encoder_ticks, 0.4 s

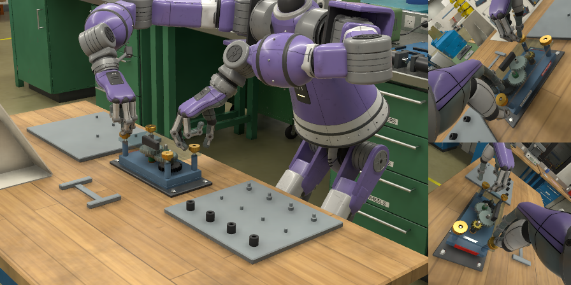R joints 124 40 -100 84 122 -56 -49, 554 -86 103, 1 1 -100, 12 99 1, 0, tips 16 47 123, 24 61 126, 7 60 126, -10 41 66. L joints 127 51 -102 128 58 -61 62, 472 88 97, 1 0 -100, -91 42 0, 37, tips 15 -21 125, 24 -72 125, 6 -73 125, -10 -40 66. Torso joints 403. Base. Camera 1408 1311 662, -59 -73 -34, -78 63 1
3460,2500,908,3005,3438,1408,1486,0,16,47,123,24,61,126,7,60,126,-10,41,66,3490,2626,883,3502,2706,1351,2755,37,15,-21,125,24,-72,125,6,-73,125,-10,-40,66,403,0,0,2048

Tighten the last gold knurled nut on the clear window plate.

3476,2522,870,3064,3369,1486,1636,0,19,72,108,20,43,119,5,41,117,-10,41,63,3491,2623,883,3500,2707,1351,2754,37,15,-21,125,24,-73,125,6,-73,125,-10,-40,65,402,0,0,2048
